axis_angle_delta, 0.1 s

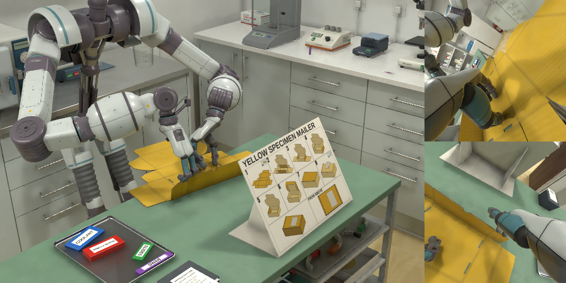R 628 -140 974, -34 2 -94, 92 -19 -34, 0, tips 83 118 99, 33 101 130, 6 105 137. L 586 52 905, 43 -12 -90, 17 98 -5, 40, tips 21 -27 153, 29 -88 154, 5 -89 154. Base. Camera 1962 -1328 1905, -63 65 -42, 72 69 -2

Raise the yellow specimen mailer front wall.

right position: -0.5 -0.5 -0.2; rotation: -0.24 0.97 -0.03 0.4; thumb: 0.0 0.0 0.0; index: 0.0 0.0 0.0; middle: 0.0 0.0 0.0
left position: 0.1 0.2 -0.6; rotation: 0.99 0.00 0.16 0.9; gripper: 3.9; thumb: -0.1 0.0 0.0; index: 0.1 0.2 -0.1; middle: 0.0 0.0 0.0
base: 0.0 0.0 0.0
